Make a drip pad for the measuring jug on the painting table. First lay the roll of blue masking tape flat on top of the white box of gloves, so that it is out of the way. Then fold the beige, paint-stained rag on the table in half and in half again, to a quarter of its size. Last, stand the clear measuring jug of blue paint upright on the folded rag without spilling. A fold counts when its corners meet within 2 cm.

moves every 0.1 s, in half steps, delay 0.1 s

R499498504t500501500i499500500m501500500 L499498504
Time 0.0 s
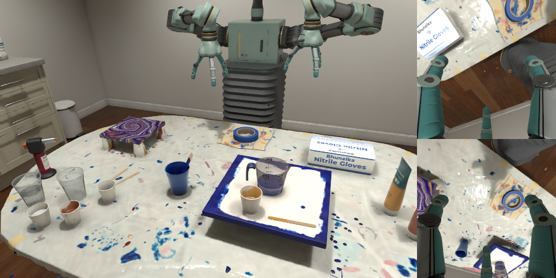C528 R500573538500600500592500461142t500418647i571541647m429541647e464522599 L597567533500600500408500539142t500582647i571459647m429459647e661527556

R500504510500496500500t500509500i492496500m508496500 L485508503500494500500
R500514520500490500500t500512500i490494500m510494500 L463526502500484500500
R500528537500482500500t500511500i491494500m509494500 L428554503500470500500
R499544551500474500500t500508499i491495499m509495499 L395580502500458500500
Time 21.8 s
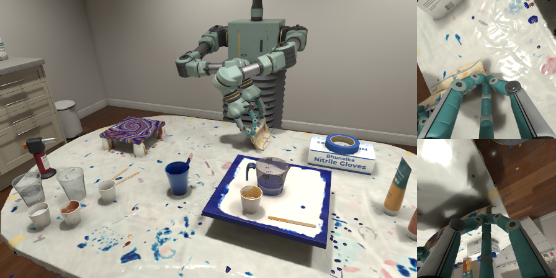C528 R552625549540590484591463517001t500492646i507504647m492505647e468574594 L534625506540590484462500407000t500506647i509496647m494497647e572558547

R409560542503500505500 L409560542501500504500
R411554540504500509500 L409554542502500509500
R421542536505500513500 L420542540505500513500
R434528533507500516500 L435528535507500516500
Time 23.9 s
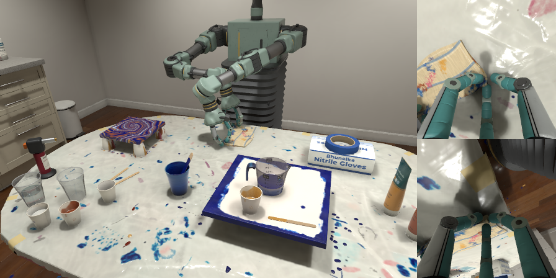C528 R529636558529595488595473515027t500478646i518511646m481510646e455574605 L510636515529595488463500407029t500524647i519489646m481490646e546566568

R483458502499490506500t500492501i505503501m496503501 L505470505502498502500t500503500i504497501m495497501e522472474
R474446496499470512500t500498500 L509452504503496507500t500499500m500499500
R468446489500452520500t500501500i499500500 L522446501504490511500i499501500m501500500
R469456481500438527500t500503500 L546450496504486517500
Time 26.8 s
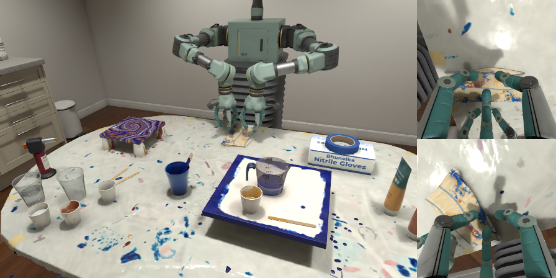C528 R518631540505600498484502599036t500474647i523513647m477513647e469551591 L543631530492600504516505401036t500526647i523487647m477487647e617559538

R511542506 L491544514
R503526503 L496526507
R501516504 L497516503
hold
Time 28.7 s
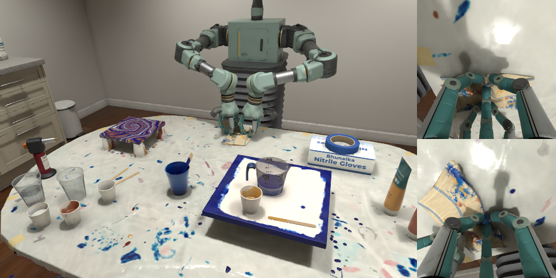C528 R520637540506600497483504599012t500487647i514508646m489506647e471556590 L541637532488599504517506402012t500512646i512492646m487492647e616564539

Rt500505500i496498500m504497500 Lt500495500i497502500m505503499
Rt500505500i496498500m504497500 Lt500495500i497502500m506504499
R499506504t500500499i496497500m500499500 Lt500495500i497503500m506504499
Rt500500499i495497499 Lt500500499i496503500m507505499
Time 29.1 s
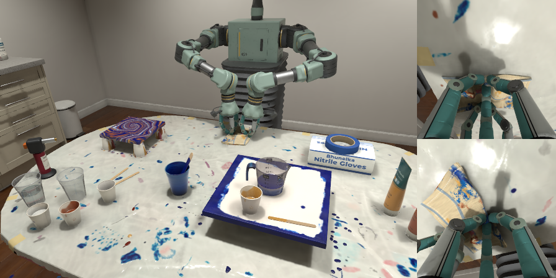C528 R521637539506600497483504598006t500491647i511507647m491506648e471556590 L541637532488599504517506402006t500508647i510493647m489493648e616564539

Ri494497499 Lt500493497i494505497m510507495
Ri495497500 Lt500484491i482511488m521513485
Ri495497500 Lt500475485i474516479m530518475
Rt500501500i495497500 Lt500474484i472518477m531519473
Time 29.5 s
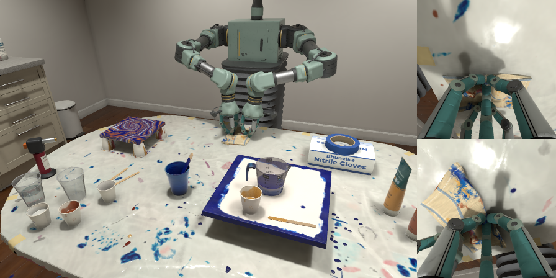C528 R521637540506600497483504599005t500489647i508505647m490505647e471556590 L541637532488599504517506402003t500507647i508493647m491494648e616565539

Rt500503499i496498498m504498498 L502506502t500475484
Rt500512494i485491490m516491491
Rt500521488i476486480m526486481
Rt500524485i471483475m530483476
R499506504t500524485
R499500504 L502500502
R499486504 L502486502
R497462503 L502462502
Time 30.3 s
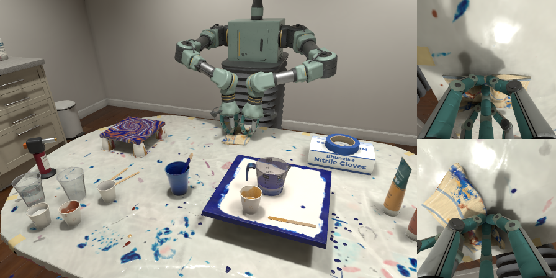C528 R521637539506600497483504599002t500491646i506504647m491505646e471556590 L541637532488599504517506402003t500507647i508493647m491493648e616564539

R493426503 L496426499i473518477
R486396499493504503500 L487396493495504503500
R475386494479514510500 L471386483479514510500
R461392490463526519500 L453394471465526519500
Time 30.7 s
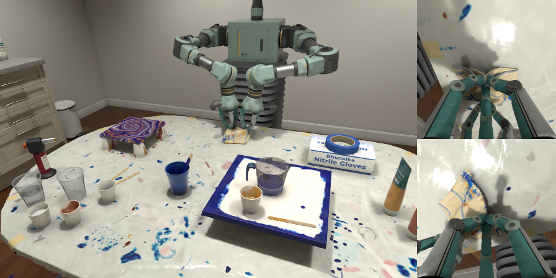C528 R519625539505600495485506599001t500491646i506504647m491504646e469547591 L540625531487599502515504401003t500507647i508493647m491493648e617557538

R446410484453534527500 L437410462454534525500
R439430479448540530500 L424430453450538530500
R434456473450542534500 L415454447450542532500
R433476471454544535500 L412474442451544536500
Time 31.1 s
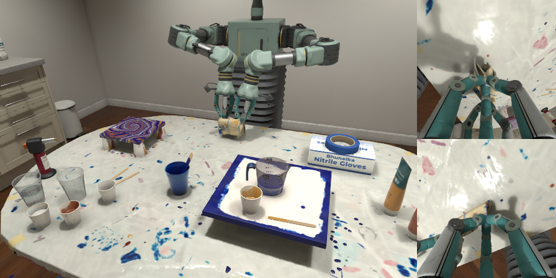C528 R510613535488595471501530595001t500491646i506504647m491504646e465537594 L529613523472594482497480402003t500507647i508493646m491494648e615552538

R432490467455546539500 L411488440453546539500
R432494467457546540500 L409494439456546542500
R434496465460546544500 L407496439458546544500
R438494466462544543500 L412498442462542543500
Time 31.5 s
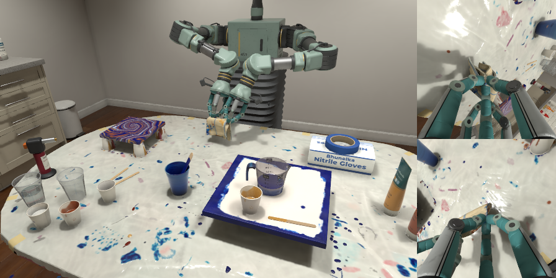C528 R499612529461581456514552584001t500491646i505504647m492504646e470534592 L514612513448581471481456412002t500506647i507493646m491493648e615559538

R447494470469538538500 L425498451469536538500
R460494477475528529500 L443498463477528532500
R476496489 L466498478
L484498490492508510500
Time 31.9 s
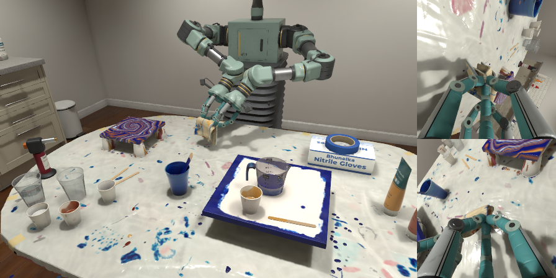C528 R492611524440566454518567572001t500491646i505504647m492504646e479534588 L504611506431566471476441423002t500506647i507493646m492493648e613567540

Rm528485477
hold
hold
hold
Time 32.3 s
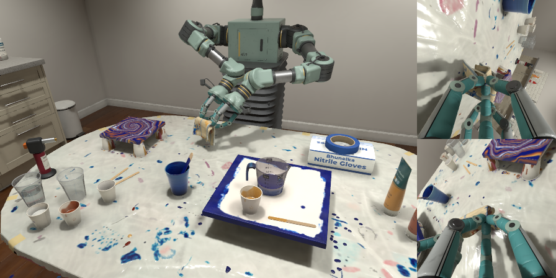C528 R491611524439564454518568571001t500491646i505504647m492504646e480534587 L503611506429564471476439425002t500506647i507493646m492493648e613568540

hold
hold
hold
hold
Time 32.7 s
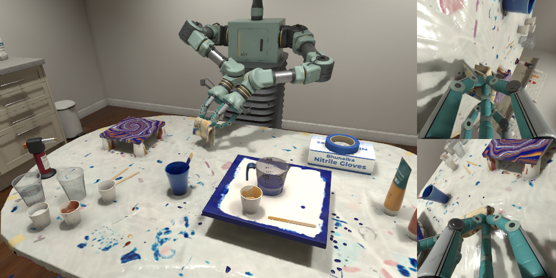C528 R491611524439565454517568572001t500491646i505504647m492504646e480534587 L503611506429564471476439424002t500506647i507493646m492493648e613568540

hold
R514506511 L514506511
R532516521500502502500 L532516523498500502500e532510503
R557530537 L555530537
R576536547 L574536547
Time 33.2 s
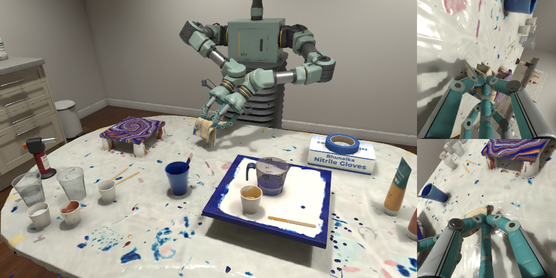C528 R494613526439564454518568571001t500491646i505504647m492504646e483535586 L506613508429564470476438425002t500506647i507493646m492493648e617569540

R587540554 L587542554
R590542556 L592542557
R590546556 L592544559
R588548556 L588548556
